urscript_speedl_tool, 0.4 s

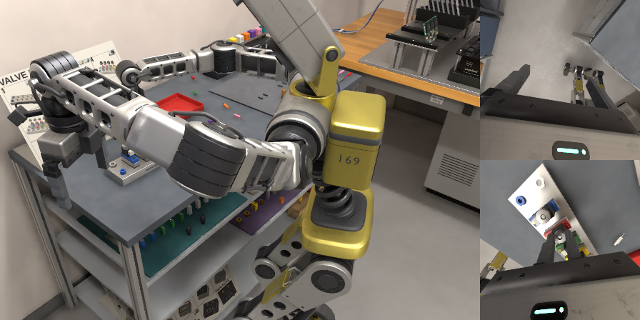R -305 709 1098, 0 100 0, -43 0 90, 21. L -279 488 608, 0 100 0, 30 0 95, 110. Base. Camera 805, 0 59 81, 100 -1 0

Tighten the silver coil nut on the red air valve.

speedl(in_tool([0.001, 0.001, 0.000, -0.01, 0.00, 2.12]), a=5) # right
rq_move(225) # right
speedl(in_tool([0.000, 0.000, 0.000, 0.00, 0.00, 0.00]), a=5) # left
rq_move(0) # left
set_base([0.000, 0.000, 0.000])
